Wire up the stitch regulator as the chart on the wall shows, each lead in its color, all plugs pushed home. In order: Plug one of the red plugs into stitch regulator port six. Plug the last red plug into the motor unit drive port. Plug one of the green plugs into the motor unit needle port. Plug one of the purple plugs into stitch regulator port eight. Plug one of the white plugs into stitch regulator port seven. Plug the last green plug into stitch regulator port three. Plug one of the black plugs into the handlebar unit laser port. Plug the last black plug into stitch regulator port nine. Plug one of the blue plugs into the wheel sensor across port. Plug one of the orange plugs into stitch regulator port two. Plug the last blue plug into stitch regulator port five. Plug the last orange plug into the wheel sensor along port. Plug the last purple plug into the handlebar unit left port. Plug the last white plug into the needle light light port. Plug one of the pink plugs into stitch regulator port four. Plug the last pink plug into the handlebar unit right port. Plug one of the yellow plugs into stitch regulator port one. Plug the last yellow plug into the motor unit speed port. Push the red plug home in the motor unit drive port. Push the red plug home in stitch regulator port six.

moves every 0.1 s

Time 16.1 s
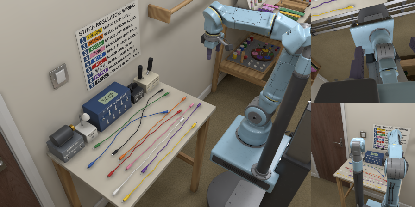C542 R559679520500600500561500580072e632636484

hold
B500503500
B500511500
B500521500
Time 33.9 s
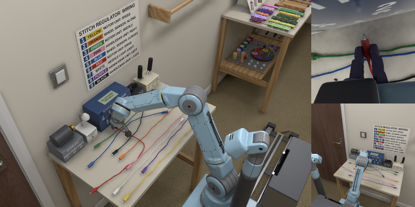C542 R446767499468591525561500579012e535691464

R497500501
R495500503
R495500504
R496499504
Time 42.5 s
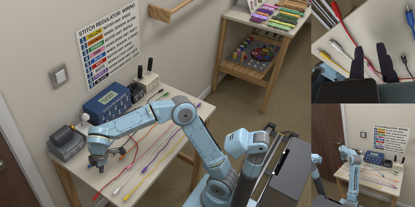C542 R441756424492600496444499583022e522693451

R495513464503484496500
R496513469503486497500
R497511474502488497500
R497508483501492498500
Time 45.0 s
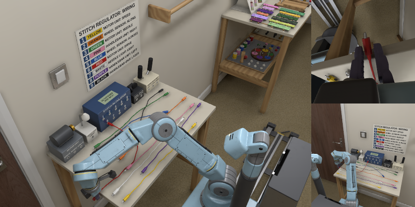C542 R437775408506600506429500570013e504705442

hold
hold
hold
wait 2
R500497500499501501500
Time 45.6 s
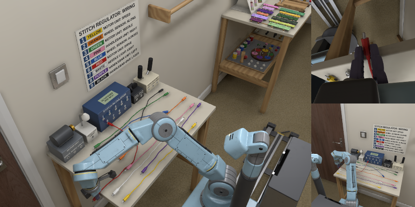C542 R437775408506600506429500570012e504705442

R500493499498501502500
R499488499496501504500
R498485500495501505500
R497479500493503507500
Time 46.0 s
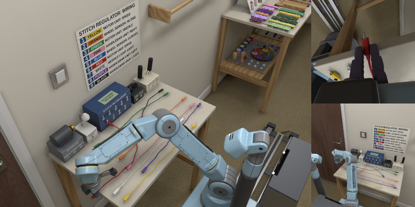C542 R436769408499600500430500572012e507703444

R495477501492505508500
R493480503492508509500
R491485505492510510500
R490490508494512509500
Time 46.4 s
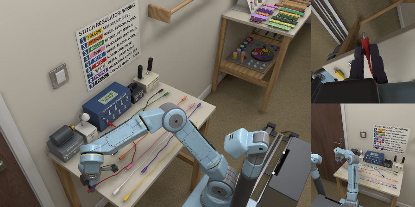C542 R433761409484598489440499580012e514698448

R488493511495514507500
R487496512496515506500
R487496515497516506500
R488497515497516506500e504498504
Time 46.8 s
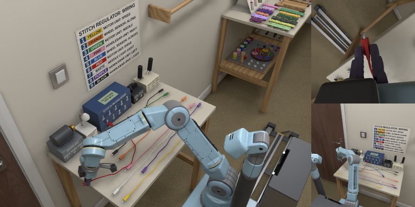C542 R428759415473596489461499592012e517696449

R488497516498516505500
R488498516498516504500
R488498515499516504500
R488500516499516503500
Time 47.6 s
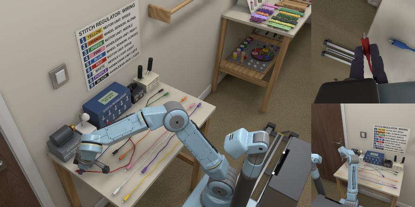C542 R419759429462592504510500600012e516696447

R493504514500516501500
R492506514500516501500
R492507515501517501500
R491508515501517501500
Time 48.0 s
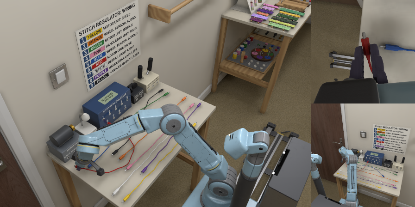C542 R415762435463592514534500594012e513698445

R489509515500516501500
R487508517500515501500
R487508516500513500500
R486508515500511500500
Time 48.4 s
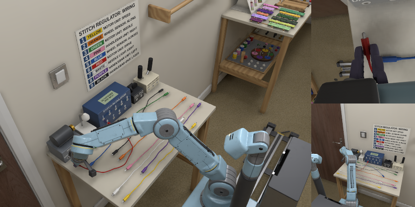C542 R410765443466592521554500584012e508702443

R486508513500509500500
R489505511500507500500
R493504507500504500500
R497502503
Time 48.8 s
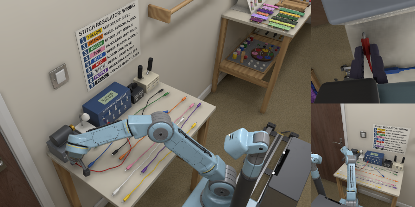C542 R406768447468592524561500579012e502706443

hold
hold
hold
R499499501
R497499502
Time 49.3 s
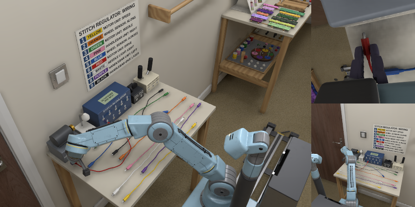C542 R405767447468591524561500580012e502707443

R496499502
R496499502
R496500503
R496500503
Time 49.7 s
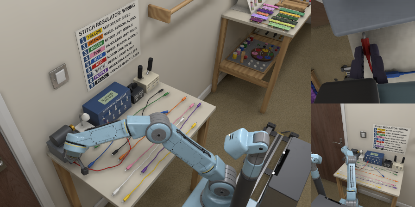C542 R404767448468591524561500580012e501708443

R496500503
R496500503
R496501503
R497501502
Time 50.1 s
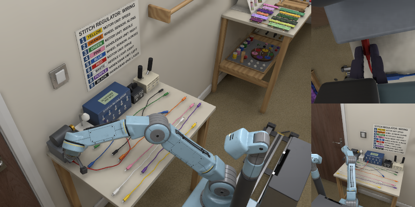C542 R403767449468592524561500579011e500709444

R496501502
R496501503
R495501503
R495501504
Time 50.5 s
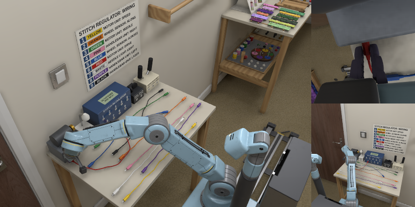C542 R402767450469592524561500579011e499710444

R494501504
R495500504
R496500503
R496500503501500501500
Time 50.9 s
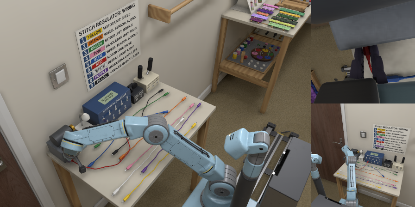C542 R401767450469592524561500579011e498711444

hold
hold
R497500502
R499500501
R500500500
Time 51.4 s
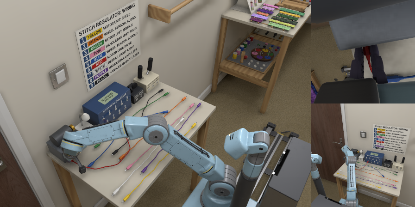C542 R401767450468592525561500579011e498711444

R501500500
hold
R501500499
hold
hold
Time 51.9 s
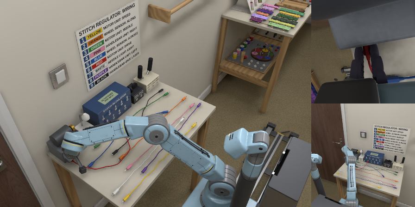C542 R401767450468591525561500579011e499710444

R500500499500500500514
R500501499500500500509
R500501499
Re499502504
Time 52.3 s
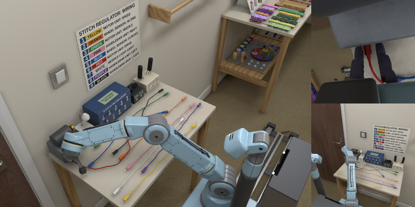C542 R401767450467591525561500579021e499710444

hold
hold
hold
hold
R501496499
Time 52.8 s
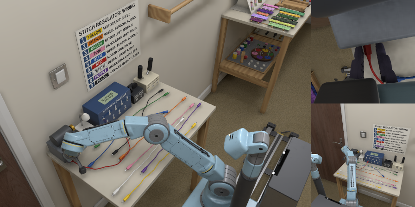C542 R401767450468591525561500579021e499711445

R503492498
R506486496
R508482495
R513479494500496499500
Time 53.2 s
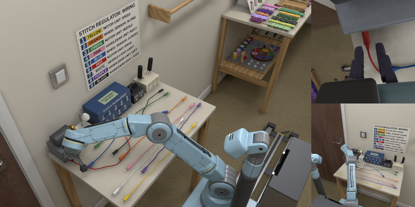C542 R404761448467591525560500580021e501708443

R517481495500492498500
R519485499500488498500
R518490503500484497500
R516493505500483497500
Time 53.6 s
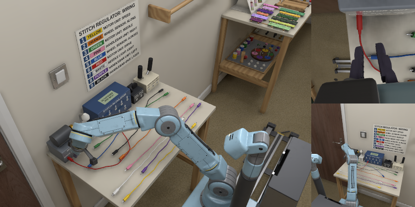C542 R412755448466592518543498590021e509701446

R514494506500483497500
R514496506500483497500
R513497507500483497500
R512497508500483497500
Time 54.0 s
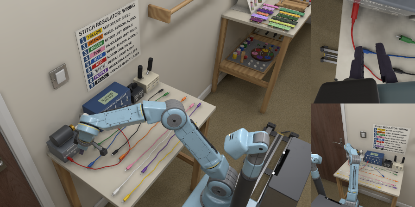C542 R418753450467594510518496598021e515698451

R512498509500483497500
R512498510501482498500
R512499511501483498500
R512500512501483498500
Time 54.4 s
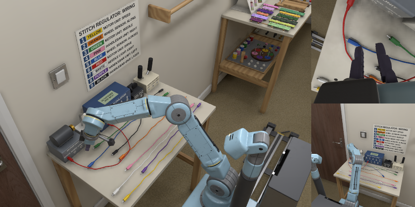C542 R423752455469595502491495600021e520696457

R510501512501483499500
R510502513501483499500
R509503515502483499500
R508504516502482499500
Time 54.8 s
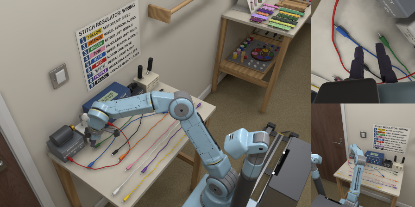C542 R428753461470595496465493593021e524696462

R508506516502482499500e504505519
R507508516502483499500
R506509517502484499500
R505509517502485499500
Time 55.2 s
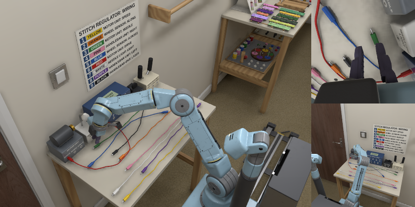C542 R431757468473596492443491581021e526698470

R505510517502486499500
R503509514501488499500
R502508511501491500500
R500508510500494499500
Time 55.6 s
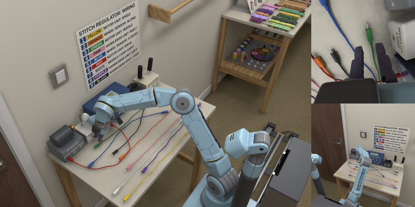C542 R433759472474596491429487570021e527700474

R499507509499496498500
R498506507
R498506506
hold
hold
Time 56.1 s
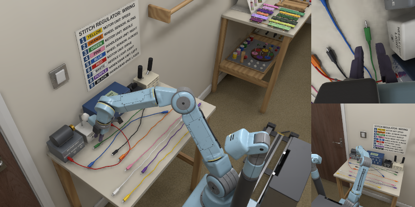C542 R433760473473596492427485567021e527700475

R501505503497502496517
R504505502
R506504498
R507501495
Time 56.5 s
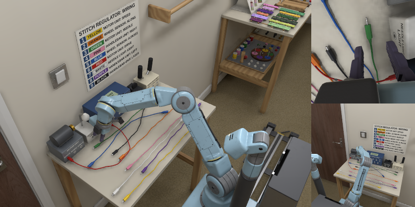C542 R434761473475596491428488568038e528700475

R506499495
R504500497
R501500498
hold
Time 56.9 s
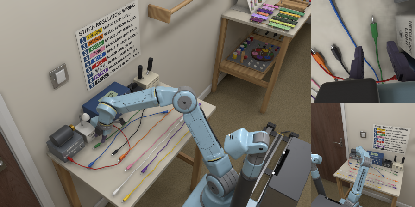C542 R436761472476597490428489568038e529699475

hold
hold
R500501500
R499502499
R498504498
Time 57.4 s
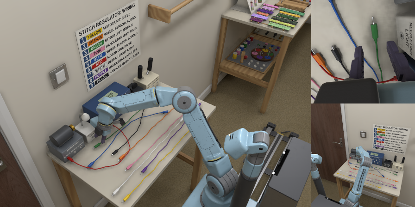C542 R436762471476597490428489568038e529699475

R498504498
R499505499
R499505499
R498506498
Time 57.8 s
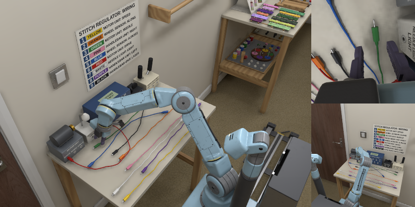C542 R435764471476597490428489568038e528700475

R498505498
R498505498
R498505498
R498506499
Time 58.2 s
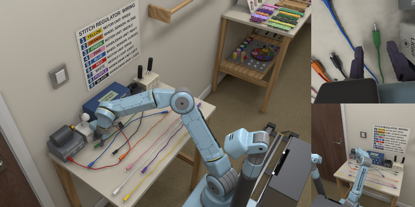C542 R434766470476597490428489568038e526701475

R499506500
R499505500
R499505500
R499506500
